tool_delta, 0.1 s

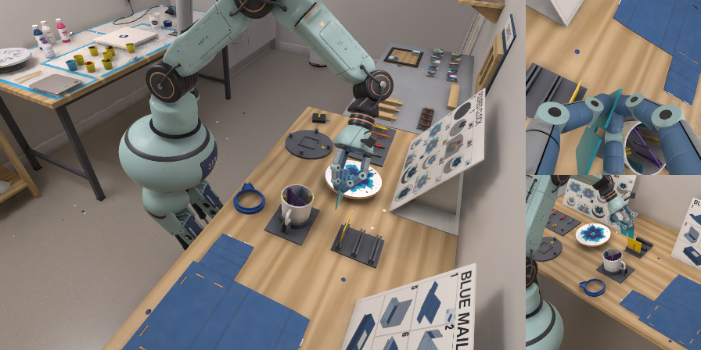R 194 546 584, -30 74 -60, -89 2 46, 0, tips 0 -9 146, 5 3 146, -5 3 146. Base. Camera 737, 0 66 75, 100 -1 0

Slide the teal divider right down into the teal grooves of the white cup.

R490559496499500500512t500517490i480488485m519488485 B500500500
